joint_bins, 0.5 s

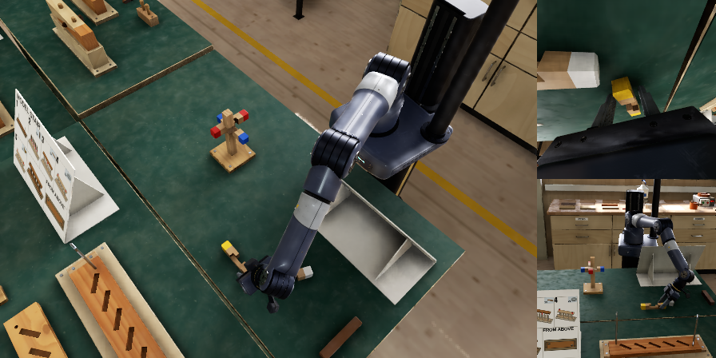R joints -27 88 34 -34 74 124, 641 160 803, 7 -57 -82, 99 13 0, 42. Torso joints 589. Base. Camera 811 547 1902, -30 -47 -83, -84 54 0

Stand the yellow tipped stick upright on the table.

129 129 129 128 125 129 5 128 128 128 128
